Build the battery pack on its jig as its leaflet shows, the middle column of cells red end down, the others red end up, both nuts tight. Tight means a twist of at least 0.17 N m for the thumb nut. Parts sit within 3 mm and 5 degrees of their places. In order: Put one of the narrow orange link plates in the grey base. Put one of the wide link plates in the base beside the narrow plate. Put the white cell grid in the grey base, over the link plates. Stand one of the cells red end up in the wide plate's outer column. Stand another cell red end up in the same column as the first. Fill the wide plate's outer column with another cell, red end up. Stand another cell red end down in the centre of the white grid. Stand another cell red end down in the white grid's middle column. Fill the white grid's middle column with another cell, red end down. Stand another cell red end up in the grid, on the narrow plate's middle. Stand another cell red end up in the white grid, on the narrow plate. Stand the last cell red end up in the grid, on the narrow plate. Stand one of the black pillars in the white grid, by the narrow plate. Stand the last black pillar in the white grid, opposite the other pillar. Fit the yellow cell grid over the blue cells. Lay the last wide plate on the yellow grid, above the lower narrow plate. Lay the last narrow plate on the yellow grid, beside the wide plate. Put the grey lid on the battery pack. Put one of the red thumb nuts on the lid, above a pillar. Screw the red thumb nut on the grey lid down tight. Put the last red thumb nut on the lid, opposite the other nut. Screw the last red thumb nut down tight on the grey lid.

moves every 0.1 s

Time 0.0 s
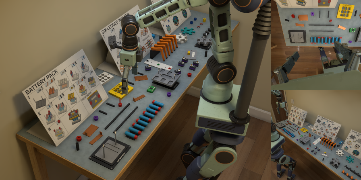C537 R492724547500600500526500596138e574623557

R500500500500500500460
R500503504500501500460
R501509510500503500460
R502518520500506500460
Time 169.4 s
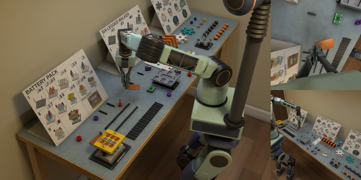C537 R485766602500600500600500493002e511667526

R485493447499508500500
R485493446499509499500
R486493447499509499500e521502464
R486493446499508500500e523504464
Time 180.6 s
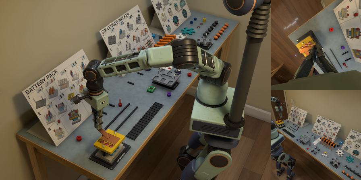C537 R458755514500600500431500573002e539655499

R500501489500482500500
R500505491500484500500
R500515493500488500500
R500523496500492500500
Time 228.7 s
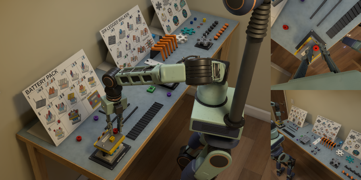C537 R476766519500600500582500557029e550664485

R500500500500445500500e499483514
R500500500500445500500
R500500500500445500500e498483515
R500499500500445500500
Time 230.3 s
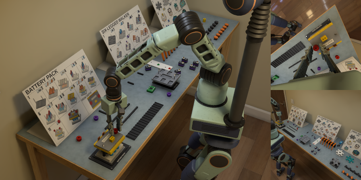C537 R476765519500600500430500428029e544640516

R500500499500449500500
R500500500500469500500
R500499500500488500500
hold
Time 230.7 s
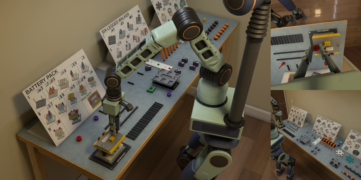C537 R476765519500600500463500407029e542638521

hold
R500501500500505500484e501502495
R500501500500511500500e502502493
R501500500500528500500
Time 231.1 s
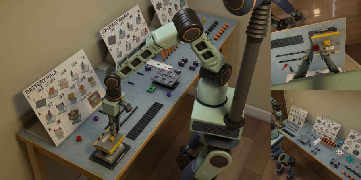C537 R476766519500600500451500413023e543639520

R500500500500546500500e504505486
R500500500500554500500
R500500500500556500500e505508480
R500500500500556500500
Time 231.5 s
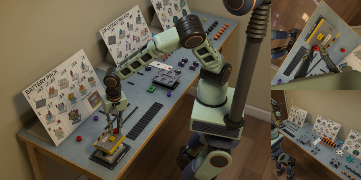C537 R476766519500600500403500475023e545641513

R500500499500555500500e505510480
R500500499500555500500
R500499499500554500500e505511479
R500499499500555500500
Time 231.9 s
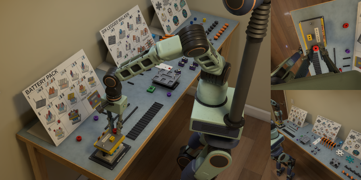C537 R476766519500600500416500554023e547646504

R500499499500555500500e505514480
R500500499500556500500
R500500499500555500500e504516480
R500499499500554500500
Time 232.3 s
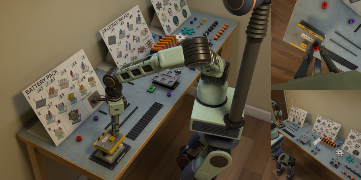C537 R476766519500600500484500599023e549652496

R500499499500555500500e503517482
R500500499500556500500
R500500500500556500500e502519483
R500500499499555500500
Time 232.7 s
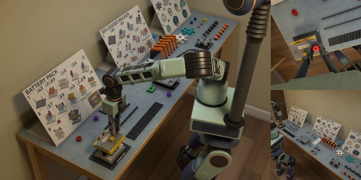C537 R476766519500600500562500578023e550660488

R500499499500555500500e502519485
R500499499500555500500
R500500499500555500500e501519488
R501500500499555500500
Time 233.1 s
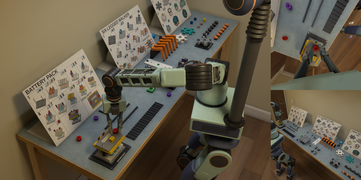C537 R476766519500600500600500507023e550668482

R501500499500555500500e501518489
R500499499500556500500
R501499499500555500500e500518491
R501500499500555500500
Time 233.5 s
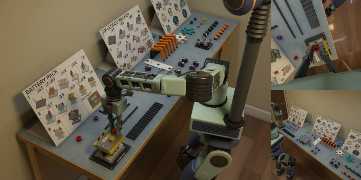C537 R476766519500600500572500430023e551675478

R501500499499556500500e500516493
R501500499499555500500
R501500499500555500500e499515495
R501500499500554499500
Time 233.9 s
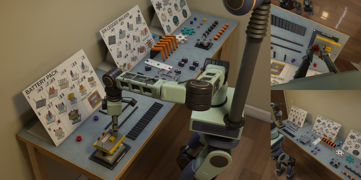C537 R476766519500600501498501400023e551682475

R501500499499552500500e497513497
R501499499499533500500
hold
R501499499500502500500
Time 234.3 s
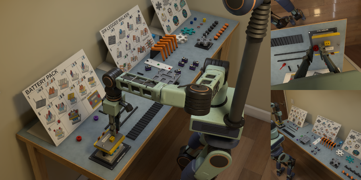C537 R476766519500600501459500409023e551686474

hold
hold
R501500499499495499510
R501500499499489499506
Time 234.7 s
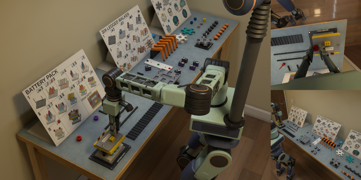C537 R476766519500600500463500407025e551686474

R501499499500473500500e501493502
R500500500500457500500
R500500501500450500500e499487505
R499500500500448500500
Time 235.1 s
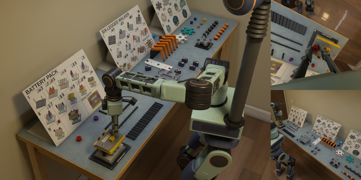C537 R476766519500600500524500403029e551681475

R500500500500448500500e501487505
R500500501500449500500
R500500501500449500500e500486506
R500500500500449500500
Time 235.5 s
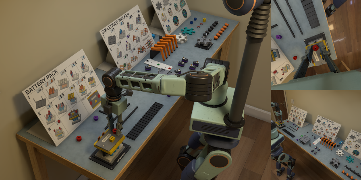C537 R476766519500600500586500448029e551675478

R501500500500449500500e500485508
R500500500500449501500
R500500501500449500500e500484509
R500499500500452500500
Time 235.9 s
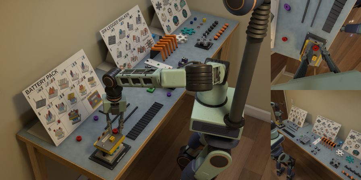C537 R476766519500600500597500522029e551668482

R499500500500470500500
R500500500500490500500
hold
hold
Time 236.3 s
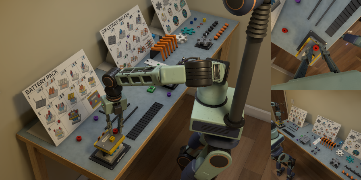C537 R476766519500600500592500539029e550665484

R500500500500504500484
R500500500500511500500
R500500500500526500500e502511492
R500500500500542500500
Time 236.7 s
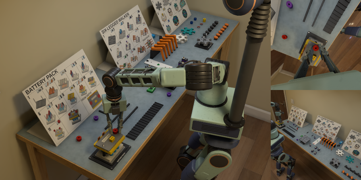C537 R476766519500600500599500511024e550667482

R500500500500548500500e501517490
R500500500500549500500
R501500500500550500500e501516491
R501500500500546500500
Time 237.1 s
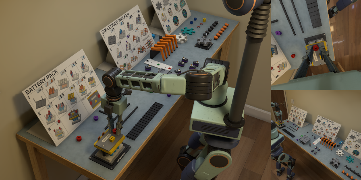C537 R475766519500600500581500442023e551674479

R501500500500529500500
hold
R501500499500502499500
hold
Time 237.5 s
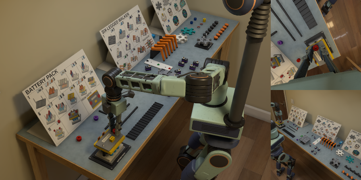C537 R475766519500600500569500428023e551676478

hold
R501500500500503500500
R501500500500510500500
R501500499500525500500e501509496
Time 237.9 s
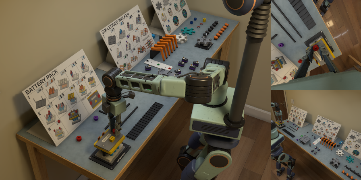C537 R475766519500600500561500420023e551677477

R501500499500539500500
R501500499500546500500e500514494
R501500499500544500500
R501500499500528499500
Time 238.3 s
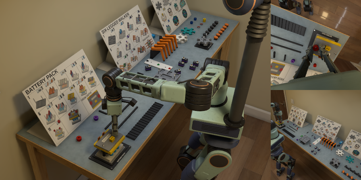C537 R475766519500600500503500400023e551682475

R502500499500510499500
hold
hold
R501500499500504500500
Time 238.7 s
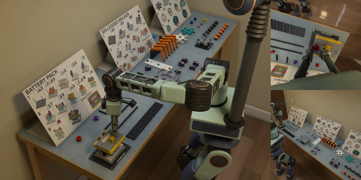C537 R475766519500600500498500400023e551682475

R501500499500510500500e500505499
R501500499499521500500
R501500498499529499500
R501500498500521499500e499506498
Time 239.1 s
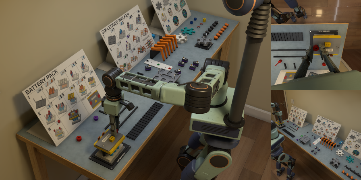C537 R476766519500600500467500405024e550684475

hold
hold
hold
R501500498499496500510
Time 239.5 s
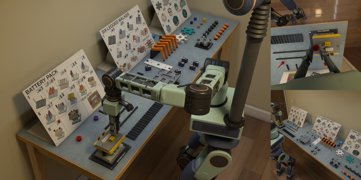C537 R476766519500600501465501406024e550686474

R501500498499489500505
R500500499500473500500e500494502
R499500501500458500500
R500500501500451500500e501488504
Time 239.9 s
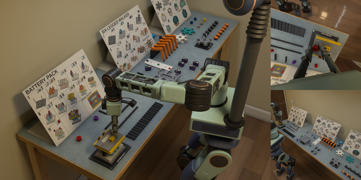C537 R476766519500600500511500401029e550682475

R500500500500450500500
R500499500500449500500e501487505
R499499500500449500500
R500500500500449500500e501486506
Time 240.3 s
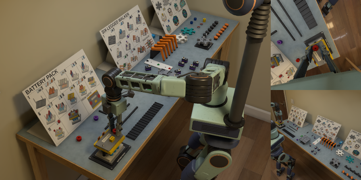C537 R476766519500600500578500437029e551676478

R500500500500453501500
R501500501500471500500
hold
hold
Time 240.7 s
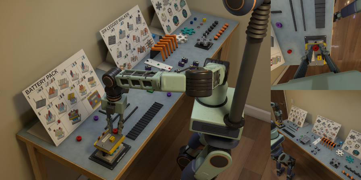C537 R476766519500600500595500468029e551672480

R500500499500500500500
R500500500500500500484
R500500500500504500500
R500500500500510500500
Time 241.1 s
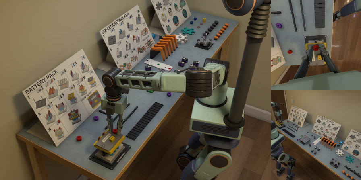C537 R476766519500600500593500464024e551672480

R501500500500521500500e501509495
R501500500500529500500
R501500499500521500500
R501500500500508500500
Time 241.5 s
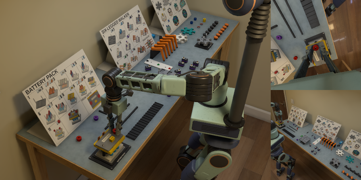C537 R475766519500600500579500438024e551675478

R501500500
hold
R501500500500501499500
R501500500500504499500
R501500500500509500500
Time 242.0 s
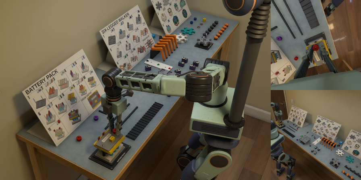C537 R475766519500600500577500436024e551676478

R501500499500521500500e500508496
R501500499500529500500
R501500499500520500500
R501500499499508500500
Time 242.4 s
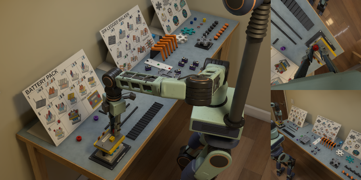C537 R475766519500600501554501416023e551678477

hold
hold
R501500499500500499510
R501500499500500499509
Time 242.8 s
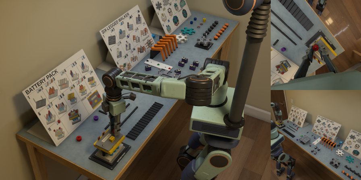C537 R475766519500600500552500415024e551678477

hold
hold
R500495500
R500486500
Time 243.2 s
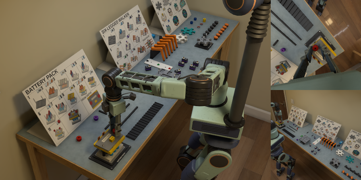C537 R476765519500600500552500415032e551678477

R498477501500499500500e502492503
R493471502500497500500e499490505
R485475503500492500500e491490509
R475488506500487500500e480495512
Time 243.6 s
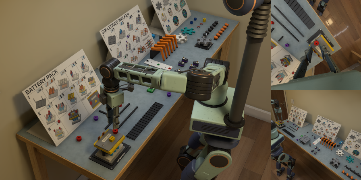C537 R472754520500600500557500418032e550674479

R467502508500484500504e471501515
R462508509500482500500e467505517
R462512509500481500500e465510518
R462516509500480501500e466513518
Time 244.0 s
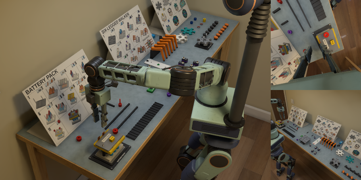C537 R457756523501600500576499436036e536676486

R461522509499480501500e467516519
R460528509499480501500
R462533509500481501500
R466535508500483501500
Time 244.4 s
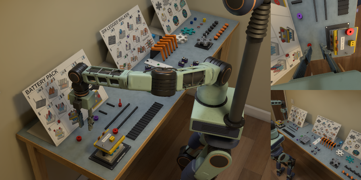C537 R440768527502600500592499461036e521684496

R473531506499487502500
R483524504499491502500e487517509
R492514502
R497506500500498501500
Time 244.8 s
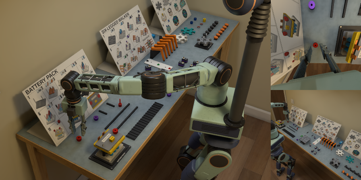C537 R432778529501600500597499474036e514692501

hold
hold
R499506500
R499512500
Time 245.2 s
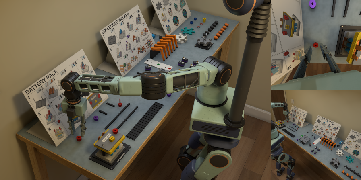C537 R432779529500600500597500475036e513692501

R500518500
R500519500500499500500
R500516500
R500509500
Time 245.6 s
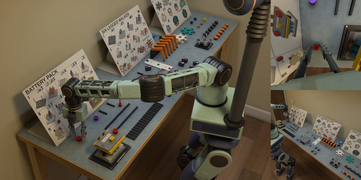C537 R432787529501600500597499476036e512696502

R500504500
hold
hold
R500500500500500500477
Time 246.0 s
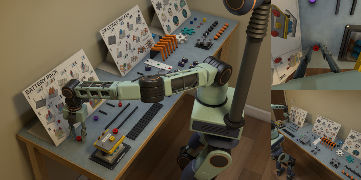C537 R432788529500600500597500476036e512696502

hold
hold
hold
hold
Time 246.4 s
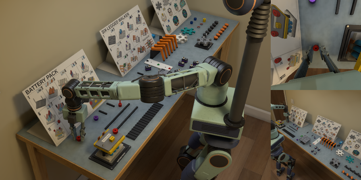C537 R432788529500600500597500476024e512696502

hold
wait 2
R500491500
R501480499e505492497
R506468495500496500500
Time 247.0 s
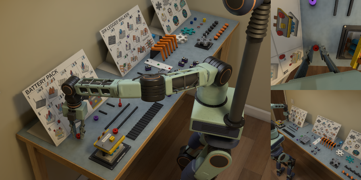C537 R432782529500600500597500477024e513694501

R512461489500492500500
R519459482500488500500
R525462477501484499500e527474481
R528466474501481499500e530476480
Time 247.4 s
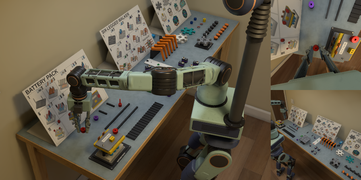C537 R441765520499600500600501497024e522682495

R529471473500480499500e530477483
R529480474500480499500
R529486473500481499500
R529491473501481499500
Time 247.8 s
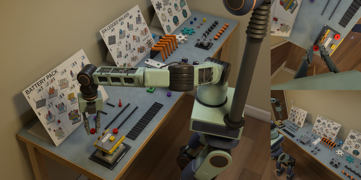C537 R454757509499600500596501526024e536673488

R528495474501481499500e528489488
R523502478500484499500e522495490
R517509483500487499500
R510513490500493499500
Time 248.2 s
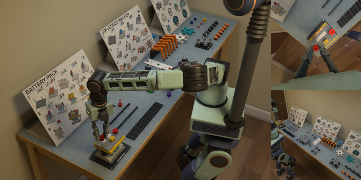C537 R463758500500600500588500547024e547669483

R505513495500496499500
R501508499500495500500
R500502500499491500500
R500499500499478500500
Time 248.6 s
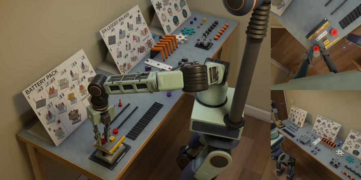C537 R464761499501600500582500558024e547670483

R500500500500469500500e500493504
R500500500500477500500
hold
hold
